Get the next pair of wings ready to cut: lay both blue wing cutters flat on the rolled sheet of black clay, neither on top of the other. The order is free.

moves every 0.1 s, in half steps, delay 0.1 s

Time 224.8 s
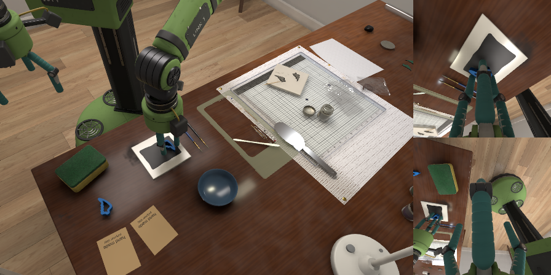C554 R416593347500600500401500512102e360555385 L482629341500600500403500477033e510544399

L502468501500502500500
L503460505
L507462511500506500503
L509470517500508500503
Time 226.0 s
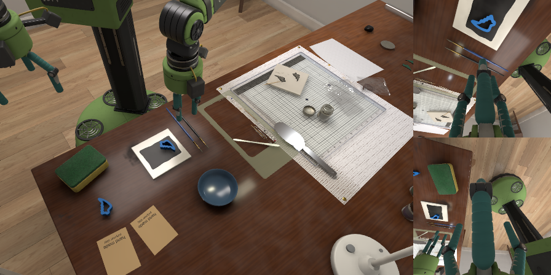C554 R416593347500600500401500512102e360555385 L493618361500600499400500495036e525548419

L524500547501508498500e531580545
L518502535e517548534
L517500534502506497500
L517500536501504498503
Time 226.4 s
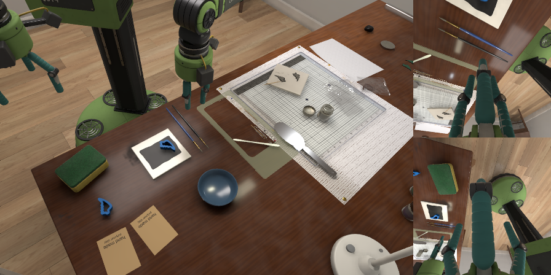C554 R416593347500600500401500512102e360555385 L497618369500600499400500500036e532563430

L519500538503506500500
L520502536
L516502525
hold
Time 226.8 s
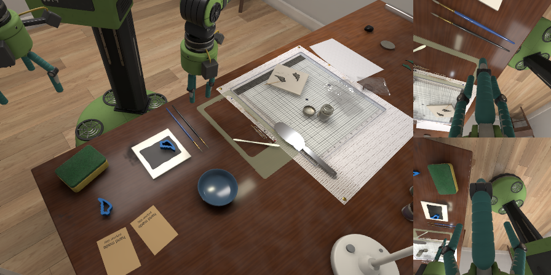C554 R416593347500600500401500512102e360555385 L501618375500600500400500503039e531555438

L502500504500500500500
hold
L500500500
hold
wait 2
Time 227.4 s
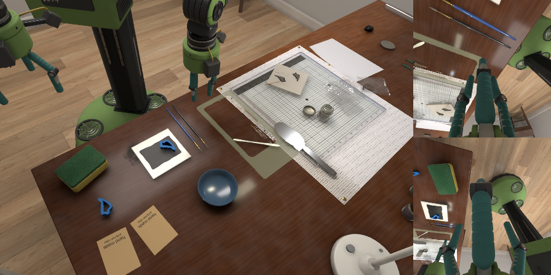C554 R416593347500600500401500512102e360555385 L501618376500600500400500503039e531554439

L496500492500502500500
L491500483500504500500
L482502468500506500500
L476502459500508500500e508568445
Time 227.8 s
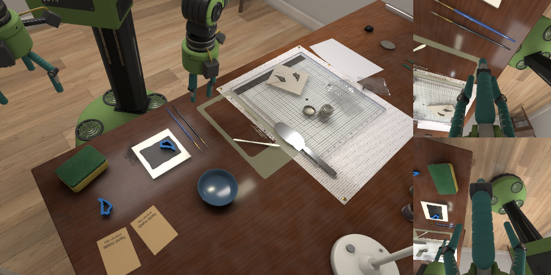C554 R416593348500600500401500512102e360555385 L500618374500600500400500505039e531557436

L478504457e501542447
L478504463500506500500
L480502467498506499500
L476500466497508500500
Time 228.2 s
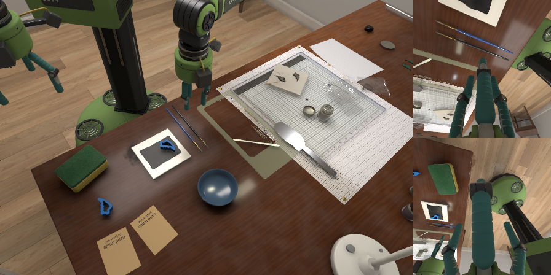C554 R416593347500600500401500512102e360555385 L496618367500600500400500509039e531560427

L476502463497506500500
L466504446499510502500
L454506423500514500500
L440506405499518502500
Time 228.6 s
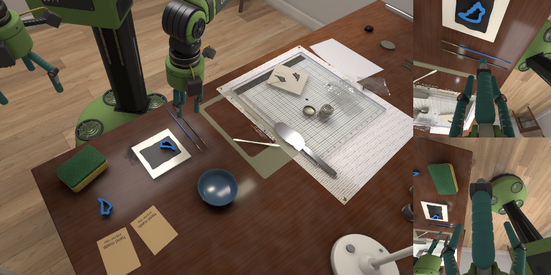C554 R416593348500600500401500512102e360555385 L491619358501600500401501514039e524548418

L433506397497520500500
L435506395497520500500
L436506397497520500503
L435508395497520500500
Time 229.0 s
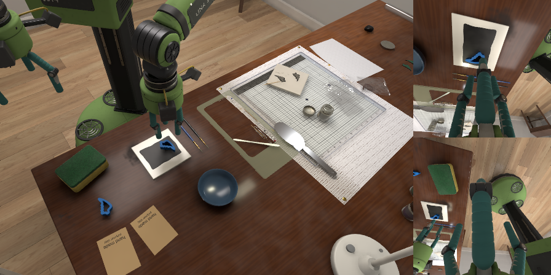C554 R416593347500600500401500512102e360555385 L480620341501600500403501526040e510542400

L433508394497520500500
L432508396497518500500
L435506398497518500500
L437502402497518500500e419546431
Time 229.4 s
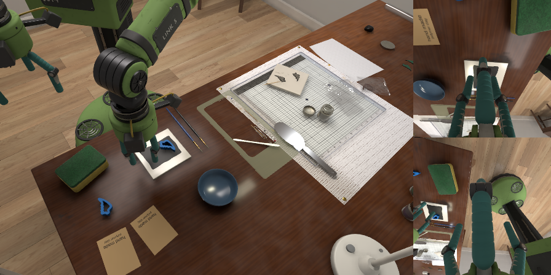C554 R416593347500600500401500512102e360555385 L470621325501600499406501535042e499543389

L450500418497516500500e442560444
L470500448497510500500e470550467
hold
hold
